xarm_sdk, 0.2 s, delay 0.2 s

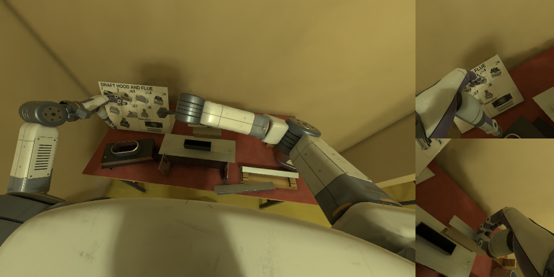R 479 62 322, 4 -21 -98, 100 2 3, 6, tips 16 36 124, 25 57 126, 6 58 125, -10 43 56, -22 42 50. L 470 435 331, 24 -19 -95, -97 3 -25, 96, tips 15 12 123, 21 -106 124, 4 -106 125, -13 -107 122, -28 -104 102. Base. Camera 119 9 776, 53 7 -85, 13 -99 0
right.set_servo_cartesian([479.3, 61.8, 322.2, 178.1, 12.3, 90.6])
right.set_gripper_position(56)
right.move_thumb(16.0, 35.9, 124.3)
right.move_index(24.7, 56.9, 125.7)
right.move_middle(6.3, 57.6, 125.1)
right.move_ring(-9.8, 43.3, 55.6)
right.move_little(-21.9, 41.7, 50.4)
left.set_servo_cartesian([469.8, 434.6, 331.3, -165.4, -10.2, -94.6])
left.set_gripper_position(850)
left.move_thumb(15.1, 12.0, 123.1)
left.move_index(21.1, -105.6, 124.2)
left.move_middle(4.0, -106.2, 125.3)
left.move_ring(-12.5, -106.9, 121.5)
left.move_little(-28.1, -104.4, 102.2)
base.move(0.0, 0.0, 0.0)

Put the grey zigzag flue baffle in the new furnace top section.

right.set_servo_cartesian([470.6, 110.8, 294.4, 178.2, 11.9, 88.0])
right.set_gripper_position(0)
right.move_thumb(19.3, 61.0, 114.1)
right.move_index(21.3, 42.4, 119.7)
right.move_middle(5.5, 46.3, 119.5)
right.move_ring(-9.9, 43.5, 55.6)
right.move_little(-21.2, 40.8, 51.1)
left.set_servo_cartesian([469.4, 435.0, 331.4, -165.3, -10.3, -94.7])
left.move_thumb(15.0, 12.0, 123.1)
